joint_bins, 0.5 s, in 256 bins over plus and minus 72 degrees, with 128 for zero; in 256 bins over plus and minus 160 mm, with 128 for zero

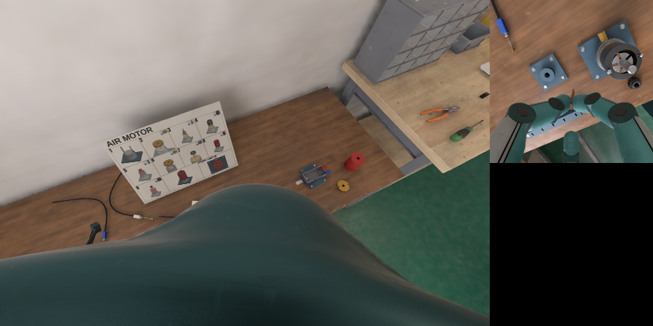R joints -104 12 108 -27 -86 -146, 35 414 150, 2 5 -100, -46 -89 -5, 25, tips 0 -8 153, 8 5 153, -39 23 153. Torso joints 727. Base. Camera 91 9 840, 44 6 -90, 14 -99 0

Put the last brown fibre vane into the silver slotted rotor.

123 120 144 109 109 148 18 128 128 128 128 128 128 128 128 128 128 128 128 128
